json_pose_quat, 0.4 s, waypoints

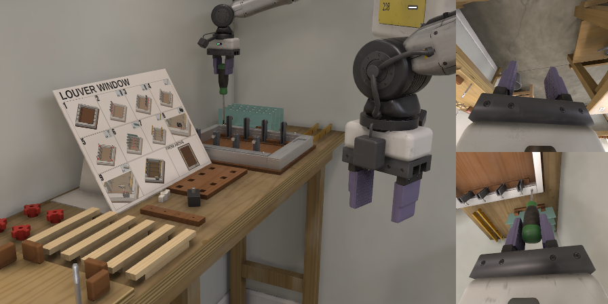R 367 -698 231, 0 0 -100, 83 -55 0, 29. L 266 401 200, 0 1 -100, -58 82 0, 52. Base. Camera 527 1003 453, -10 -95 -28, -99 10 0
{"right": {"position": [0.367, -0.698, 0.231], "rotation": [0.001, 0.881, 0.473, 0.002], "gripper": 0.029}, "left": {"position": [0.266, 0.401, 0.200], "rotation": [0.002, -0.302, 0.953, 0.003], "gripper": 0.052}, "base": [0.000, 0.000, 0.000]}

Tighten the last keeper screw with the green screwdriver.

{"right": {"position": [0.367, -0.699, 0.238], "rotation": [-0.002, 0.881, 0.473, -0.001], "gripper": 0.019}}
